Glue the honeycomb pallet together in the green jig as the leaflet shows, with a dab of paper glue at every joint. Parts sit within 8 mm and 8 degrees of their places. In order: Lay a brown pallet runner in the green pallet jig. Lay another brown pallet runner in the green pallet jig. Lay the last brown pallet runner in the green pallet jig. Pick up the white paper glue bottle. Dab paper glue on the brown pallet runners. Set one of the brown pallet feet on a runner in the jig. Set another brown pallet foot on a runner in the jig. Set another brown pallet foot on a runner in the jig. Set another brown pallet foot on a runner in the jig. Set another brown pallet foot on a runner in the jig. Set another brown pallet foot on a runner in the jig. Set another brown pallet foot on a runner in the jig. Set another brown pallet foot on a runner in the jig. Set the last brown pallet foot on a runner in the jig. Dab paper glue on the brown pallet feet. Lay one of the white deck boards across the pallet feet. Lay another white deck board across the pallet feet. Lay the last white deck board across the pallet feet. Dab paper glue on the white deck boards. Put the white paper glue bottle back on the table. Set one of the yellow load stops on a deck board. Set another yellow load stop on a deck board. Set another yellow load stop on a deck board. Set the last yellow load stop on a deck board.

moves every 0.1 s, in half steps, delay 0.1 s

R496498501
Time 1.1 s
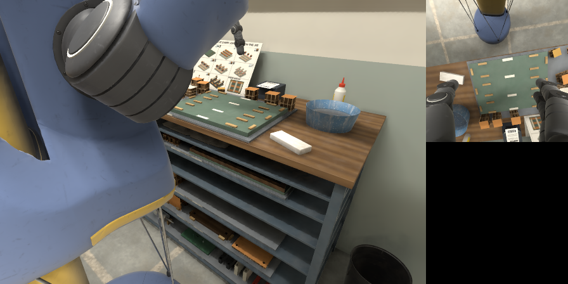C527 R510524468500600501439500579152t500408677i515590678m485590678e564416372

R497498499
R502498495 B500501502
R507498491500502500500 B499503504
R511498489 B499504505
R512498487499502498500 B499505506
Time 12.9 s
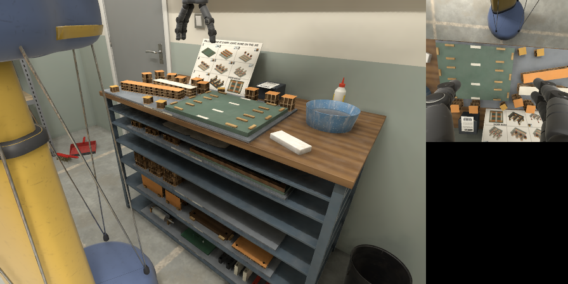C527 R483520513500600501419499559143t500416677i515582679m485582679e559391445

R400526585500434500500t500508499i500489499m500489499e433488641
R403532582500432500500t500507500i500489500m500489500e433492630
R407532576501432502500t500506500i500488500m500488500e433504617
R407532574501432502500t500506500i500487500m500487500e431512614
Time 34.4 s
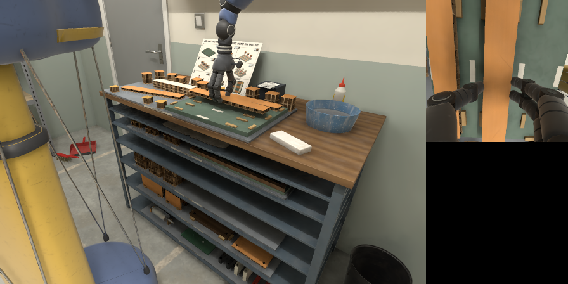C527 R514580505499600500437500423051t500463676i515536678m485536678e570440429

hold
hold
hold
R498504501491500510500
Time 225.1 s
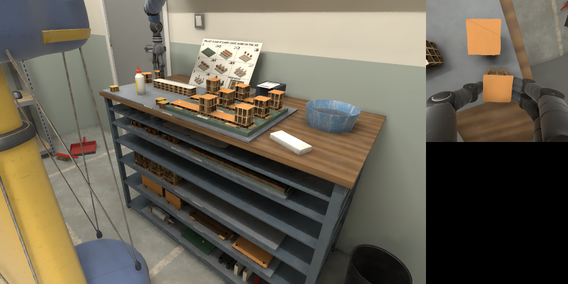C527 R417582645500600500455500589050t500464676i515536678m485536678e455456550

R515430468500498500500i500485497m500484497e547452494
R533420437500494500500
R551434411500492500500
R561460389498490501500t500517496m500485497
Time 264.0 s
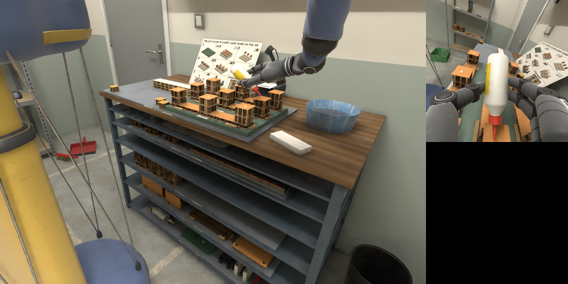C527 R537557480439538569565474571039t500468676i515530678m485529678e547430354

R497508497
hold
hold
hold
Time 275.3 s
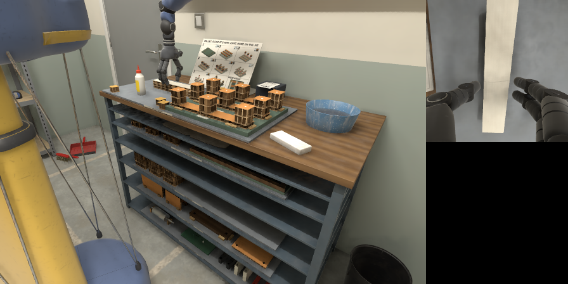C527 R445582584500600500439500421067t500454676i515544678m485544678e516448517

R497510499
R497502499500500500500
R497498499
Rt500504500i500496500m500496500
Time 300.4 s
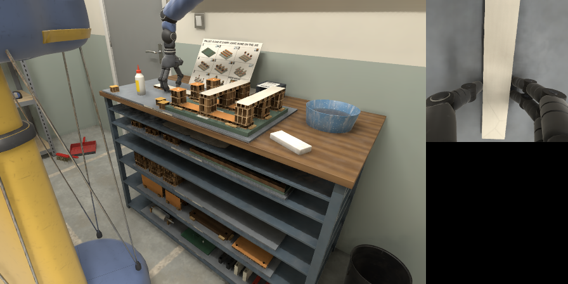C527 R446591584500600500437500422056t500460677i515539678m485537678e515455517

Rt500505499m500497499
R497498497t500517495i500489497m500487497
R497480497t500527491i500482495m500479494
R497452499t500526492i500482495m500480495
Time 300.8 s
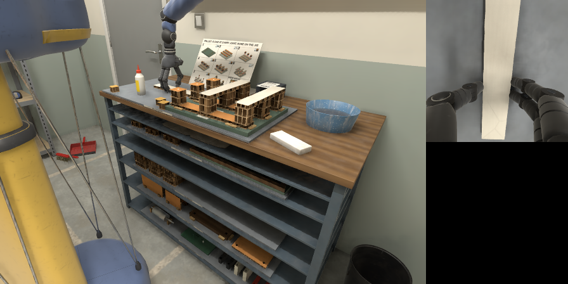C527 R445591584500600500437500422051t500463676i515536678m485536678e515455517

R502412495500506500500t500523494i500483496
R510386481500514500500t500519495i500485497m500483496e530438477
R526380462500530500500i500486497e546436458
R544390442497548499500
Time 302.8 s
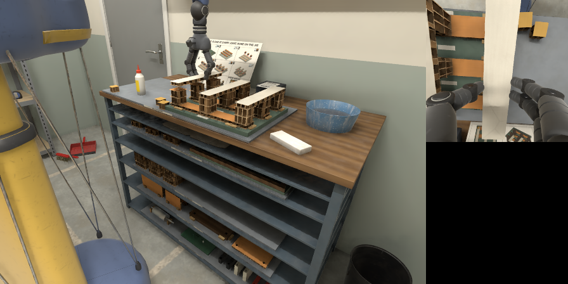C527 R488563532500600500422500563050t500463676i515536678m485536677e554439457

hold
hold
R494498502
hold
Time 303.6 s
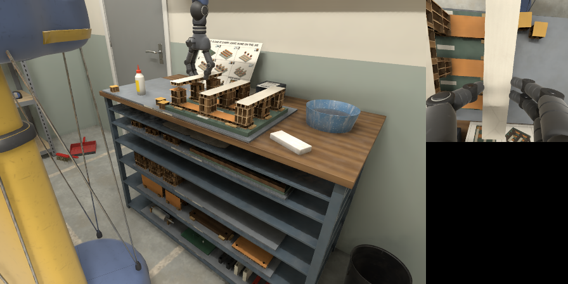C527 R488563533500600500422500563050t500463676i515536678m485536677e554439457

R495510498
R492522497
R494526496
R495518498
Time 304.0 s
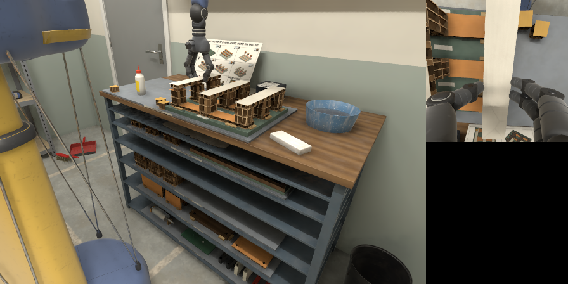C527 R487566533500600500422500563050t500463676i515536678m485536677e554440458

R497506497
hold
hold
R497498499
hold
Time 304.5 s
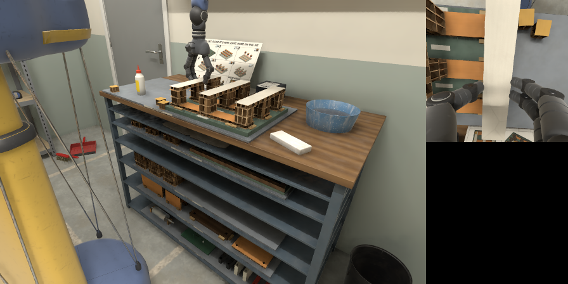C527 R487568532500600500422500563050t500463676i515536678m485535677e554441458

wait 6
Rt500518496m500484497
Rt500509499i500493499m500492499
R497500499t500499500i500501500m500500501
Rt500499500i500502500m500502500
Rt500498500i500503500m500503500
Rt500497500i500504500m500504500
Rt500494500i500506500m500506500
hold
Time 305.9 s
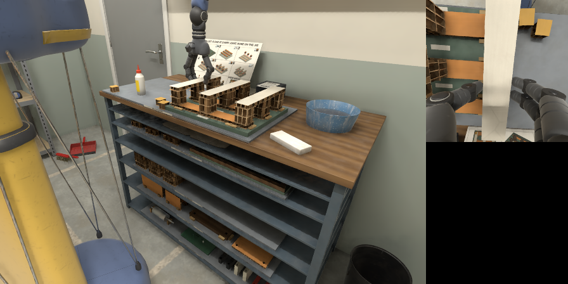C527 R487568533500600500422500563056t500460676i515539678m485539678e554441458

hold
hold
hold
R497486497
R497470497t500499500i500501500m500501500
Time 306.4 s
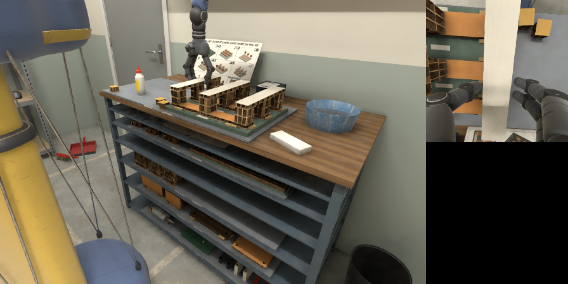C527 R487568532500600500422500563066t500455676i515543678m485543678e554441458

R479452502508492499500t500497500i500503500m500503500
R449442507523478499500
R416452512538462498500
R395478516549450498500e509520464
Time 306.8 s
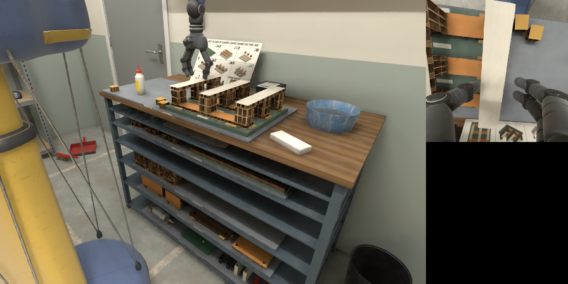C527 R483560534500600507418496557070t500453676i515545678m485545678e554439455

R386500517553448498500e512536459
R393508519552450501500e512550444
R403512517548454500500
R413510515546458501500
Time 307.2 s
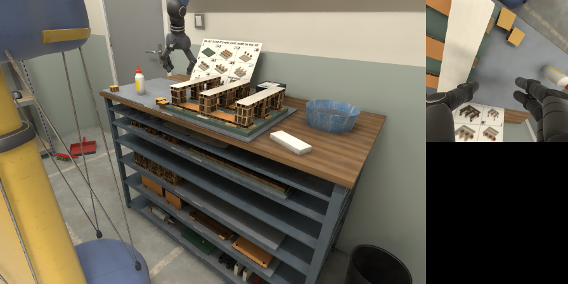C527 R461558538493592539404484521072t500452676i515546678m485546678e556445451

R421508512541462501500
R425508513541464501500
R423510513542462503500e502562439
R426510514542462503500
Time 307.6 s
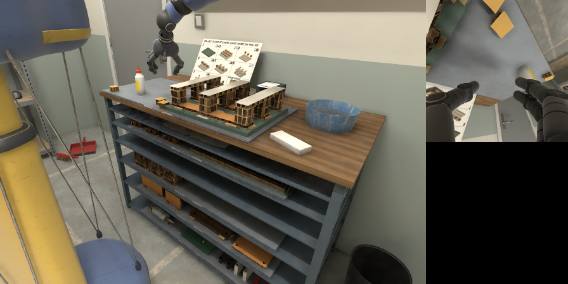C527 R444560542481578559402484489072t500452676i515546678m485546678e556458443

R427510516541462501500
R419516517546458501500
R409522521550454502500
R426524521541466501500e479566517
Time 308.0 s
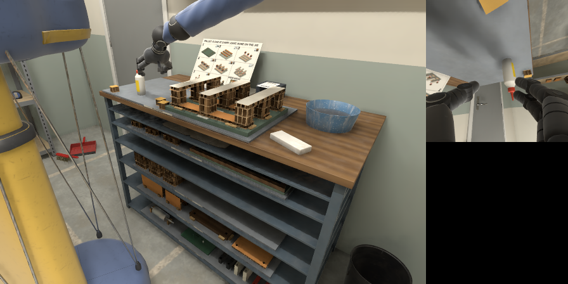C527 R428562546462561570409491459072t500452676i515546678m485546678e555471439

R454526519524482501500
R479520513
R490512506
hold
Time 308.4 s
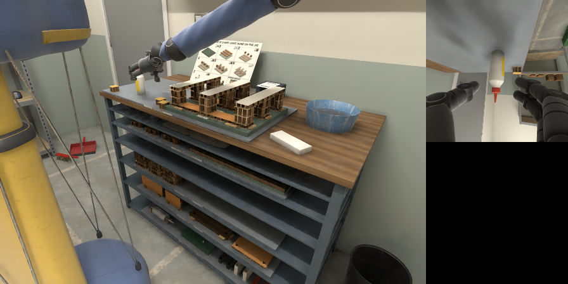C527 R417567550451548573417500444072t500452676i515546678m485546678e551481444

hold
hold
R498498501
hold
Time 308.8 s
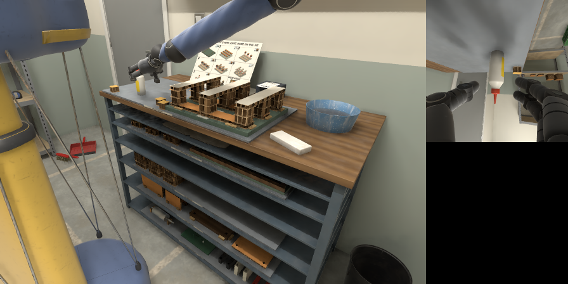C527 R416568550450547573417500444072t500452676i515546678m485546678e550482444

R494500502
R490510508
R486520519
R478532532
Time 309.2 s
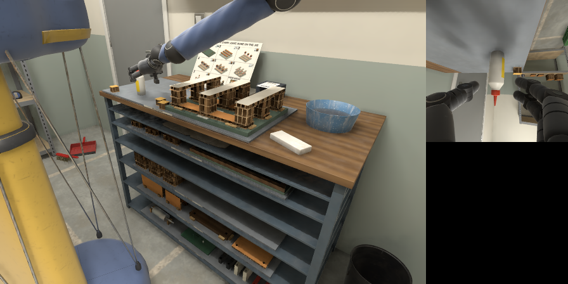C527 R416570551450547573417500444072t500452676i515546678m485546678e550482445

R471538542
R469536542
R474526536e480520542
R478516526
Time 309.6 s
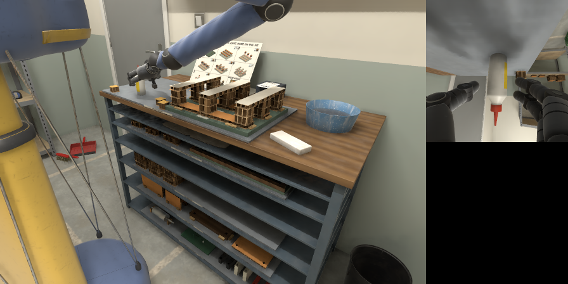C527 R410577560450547573417499444072t500452676i515546678m485546678e545489454

R483508517
hold
R496500501
Rt500502500i500499500m500499500
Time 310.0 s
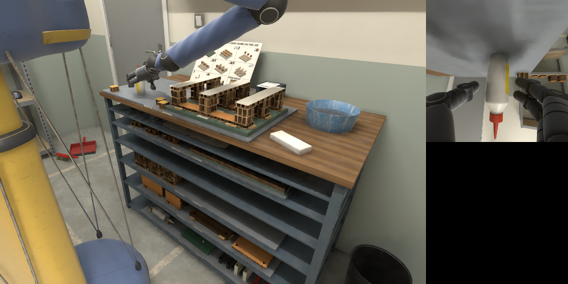C527 R408579563450547573417500444072t500452676i515546678m485546678e543491459

Rt500505500i500495500m500495500
hold
Rt500505500i500495500m500495500
Rt500505500i500495500m500495500
Rm500495500
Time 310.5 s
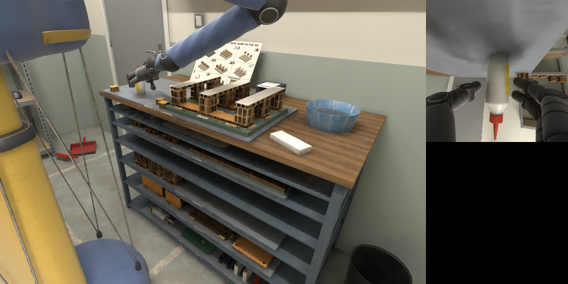C527 R408579563450547573417500444063t500457676i515542678m485542678e542492460

Rt500504500i500495500m500495500
Rt500504500i500496500m500495500
Rt500504500i500496500m500495500
Rt500504500i500496500m500495500
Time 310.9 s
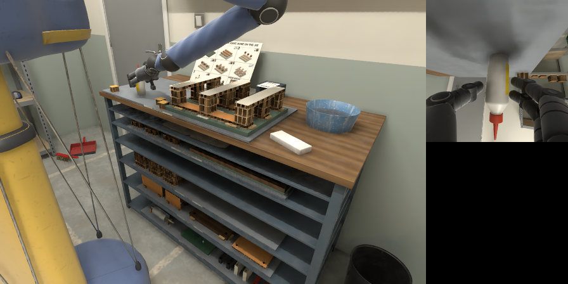C527 R408579563450547573417500444053t500462676i515537678m485536678e542492460

Rt500504500i500496500m500495500
Rt500504500i500496500m500496500
Rt500504500i500496500m500501500
Rt500499500i500496500m500501500
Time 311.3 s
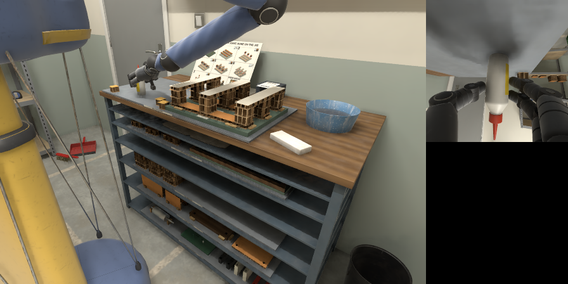C527 R408579563450547573417500444043t500466676i515532678m485531678e542492460

Rt500503499i500498499m500497499
Rt500509497i500493498m500491498
Rt500516495i500489497m500487497
Rt500517495i500488497m500488497
Rt500516496m500488497
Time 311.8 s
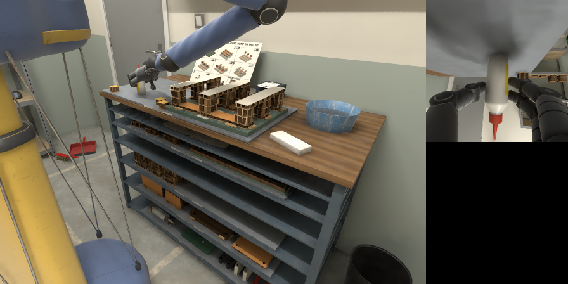C527 R408579563450547573417500444040t500468676i515531677m485530678e542492460

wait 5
R497498497
R499498496
hold
hold
hold
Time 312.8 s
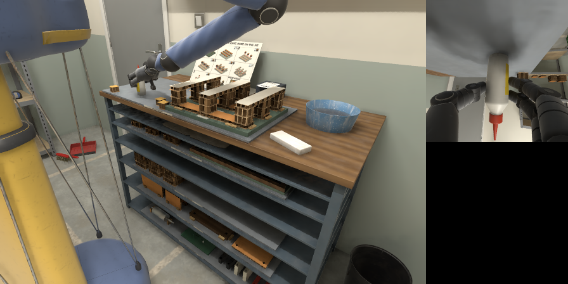C527 R408579563450547573417500444039t500469676i515531677m485530678e543492459

R497478499
R499454496499500503500
R507420484491508516500e528454472
R520402468479518534500e538438450
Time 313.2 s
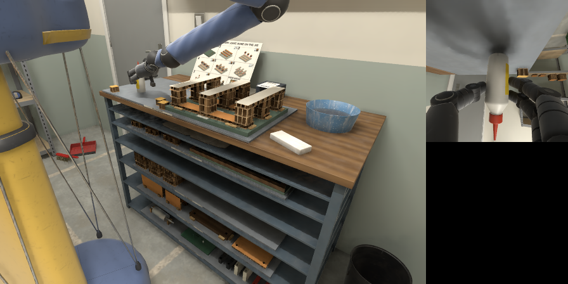C527 R408574563450547573417498444039t500469676i515531677m485530678e544490458

R535414452466528555500
R545444439456536569500
R548464431449540578500
R549472433450540580500
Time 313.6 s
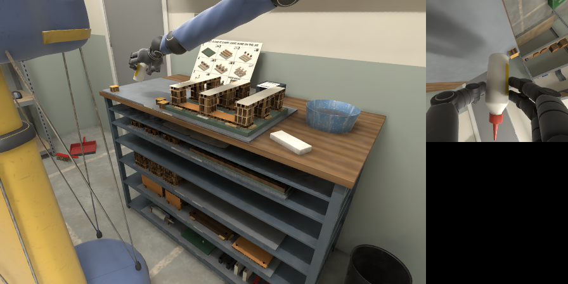C527 R416559552448545572418451471039t500469676i515531677m485530678e551479444

R549476433448540581500e524458398
R549474433448540579500e521450401
R549472433446538580500
R549474433446536580500
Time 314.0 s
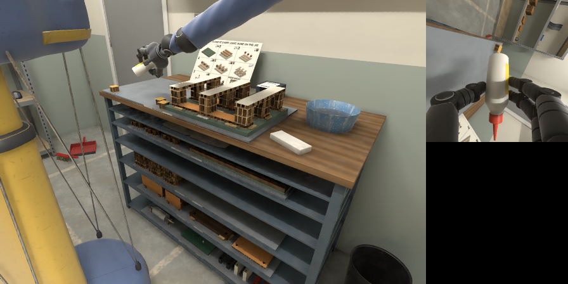C527 R427553539445541572457411517039t500469676i515530677m485530678e556471424

R549476433446534580500
R547474434445534578500
R549474433443532579500
R549474435443532579500
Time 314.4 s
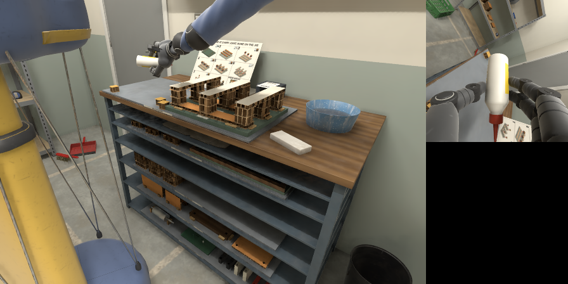C527 R438548525441537572518419556039t500469676i515530677m485530677e558461403

R548478436443532579500
R541484441448528570500
R528506461465518548500
R510524483485508521500
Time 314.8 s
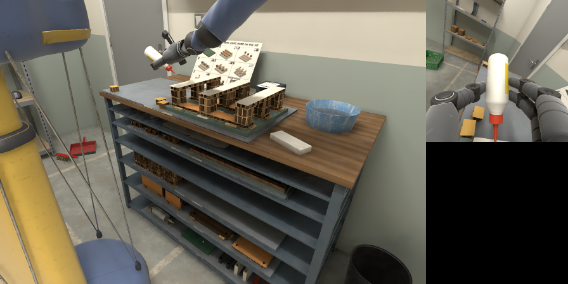C527 R448545512439533572563467570039t500469676i515530677m485530677e557450385

R499524498
R497512499
hold
R497498497
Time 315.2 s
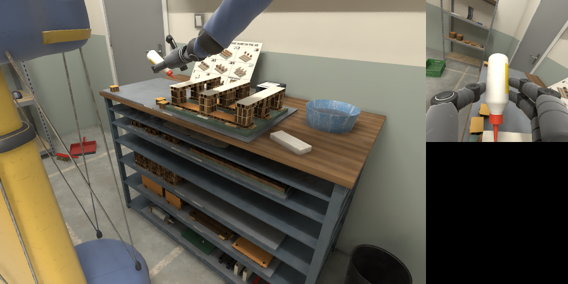C527 R449549511438532572566473570039t500469676i515530677m485530677e557451385

hold
hold
R497512499506500504500
R497526499509500507500
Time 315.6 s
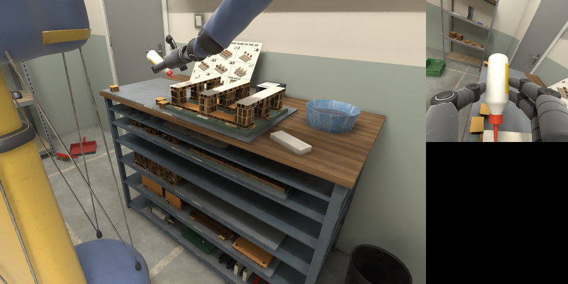C527 R449549511438532572566472570039t500469676i515530677m485530677e557451385

R498530501507500508500
R497520499
R497510499
R495500498502500499500
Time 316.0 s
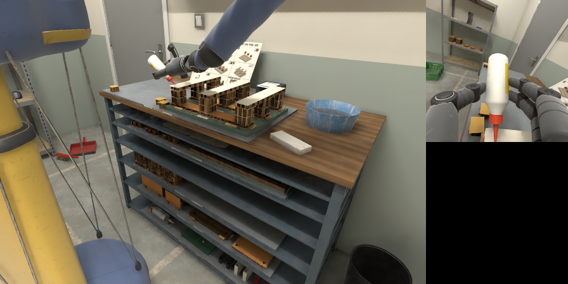C527 R449555511437526573567472569039t500469676i515530677m485530677e557456390

hold
hold
R497500499
hold
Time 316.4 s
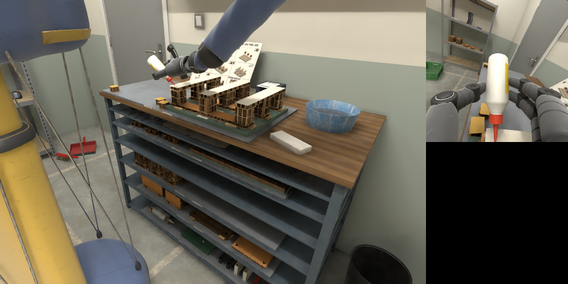C527 R449555511437526573567472568039t500469676i515530677m485530677e557456390

R499500498
hold
hold
hold
R500478496
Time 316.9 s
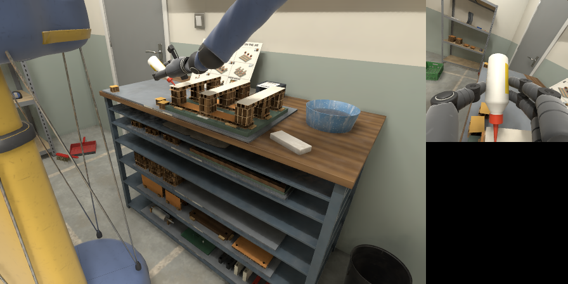C527 R449556511437526573567472568039t500469676i515530677m485530677e557456390

R510462487
R541464462
R573478434
R595490419
